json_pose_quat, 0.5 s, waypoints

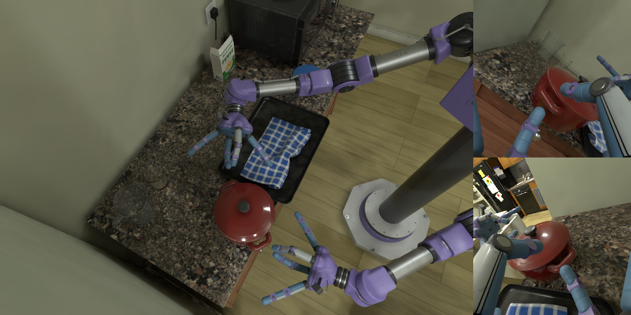R 841 -386 1069, 57 77 -27, 15 -43 -89, 45, tips 0 -33 179, 146 0 157, 0 32 178, -146 0 158. L 869 -50 1030, 58 -81 -14, -1 -18 98, 42, tips 0 31 179, 146 0 157, 0 -30 179, -146 0 158. Camera 1019 75 2029, -19 -43 -88, -86 51 -6
{"right": {"position": [0.841, -0.386, 1.069], "rotation": [0.525, -0.791, 0.100, -0.296], "gripper": 0.045, "thumb": [0.000, -0.033, 0.179], "index": [0.146, 0.000, 0.157], "middle": [0.000, 0.032, 0.178], "ring": [-0.146, 0.000, 0.158]}, "left": {"position": [0.869, -0.050, 1.030], "rotation": [0.613, 0.730, 0.190, 0.235], "gripper": 0.042, "thumb": [0.000, 0.031, 0.179], "index": [0.146, 0.000, 0.157], "middle": [0.000, -0.030, 0.179], "ring": [-0.146, 0.000, 0.158]}}

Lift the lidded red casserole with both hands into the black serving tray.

{"right": {"position": [0.849, -0.391, 1.023], "rotation": [0.556, -0.759, 0.208, -0.267], "gripper": 0.047, "middle": [0.000, 0.034, 0.179]}, "left": {"position": [0.869, -0.053, 1.016], "rotation": [0.615, 0.727, 0.190, 0.237], "ring": [-0.146, 0.000, 0.157]}}
